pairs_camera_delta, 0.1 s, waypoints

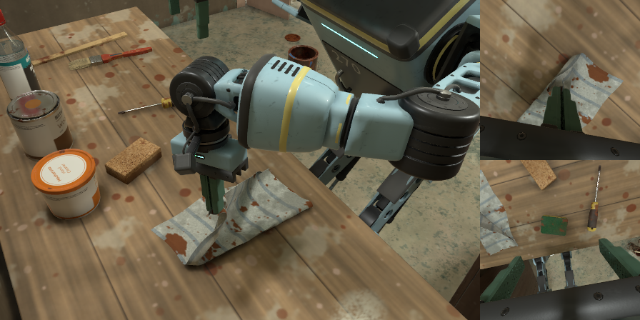R -102 -275 861, 0 73 68, -53 -58 62, 110. L -42 72 730, 6 84 54, -86 -23 45, 2. Camera 672, 0 -73 -68

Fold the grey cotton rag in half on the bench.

R: position x=+0 y=+0 z=+0 | L: position x=-16 y=-7 z=+11 rotation rx=-1.2 ry=+4.2 rz=+2.2 grip=-2
